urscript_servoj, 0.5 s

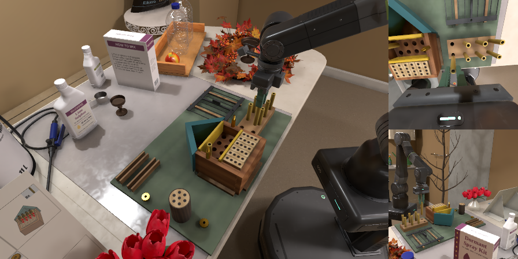R joints 23 18 103 0 59 15, 372 -206 185, 0 0 -100, -62 -78 0, 14. Torso joints 380. Camera 610 354 671, -3 -69 -73, -100 7 -2
servoj([0.4064, 0.3096, 1.7968, 0.0003, 1.0324, 0.2660])
rq_move(223)
set_torso([0.380])

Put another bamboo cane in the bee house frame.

servoj([0.3859, 0.2747, 1.7507, 0.0002, 1.1169, 0.2865])
rq_move(237)
